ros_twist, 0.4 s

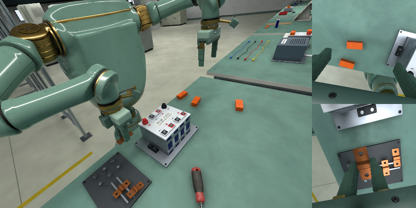R 333 -198 157, 0 0 -100, 100 0 0, 21. L 412 258 284, 0 0 -100, 0 -100 0, 110. Base. Camera 680 -335 504, -61 55 -57, 73 66 -15

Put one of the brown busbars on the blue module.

right_twist: {linear: {x: -0.025, y: 0.142, z: 0.036}, angular: {x: 0.00, y: 0.00, z: 0.00}}
right_gripper: {position: 0.012}
left_twist: {linear: {x: 0.000, y: 0.000, z: 0.000}, angular: {x: 0.00, y: 0.00, z: 0.00}}
left_gripper: {position: 0.110}
cmd_vel: {linear: {x: 0.000, y: 0.000}, angular: {z: 0.000}}
